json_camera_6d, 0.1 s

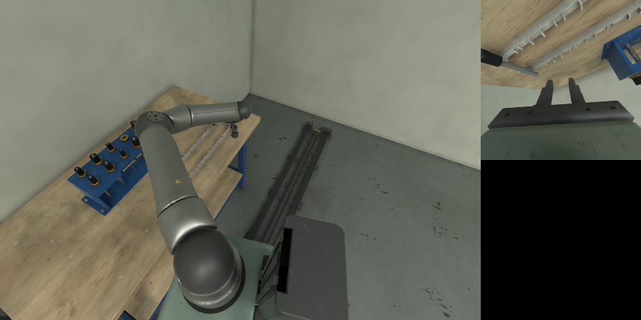R -132 -183 1028, -61 5 79, -73 35 -59, 30. Base. Camera 827, 0 -60 -80
{"arm": {"position": [-0.132, -0.183, 1.028], "rotation": [0.305, 0.935, 0.180, -0.728, 0.351, -0.589], "gripper": 0.030}, "base": [0.000, 0.000, 0.000]}

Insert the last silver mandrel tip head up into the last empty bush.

{"arm": {"position": [-0.095, -0.188, 1.049], "rotation": [0.353, 0.880, 0.318, -0.652, 0.475, -0.591], "gripper": 0.030}, "base": [0.000, 0.000, 0.000]}
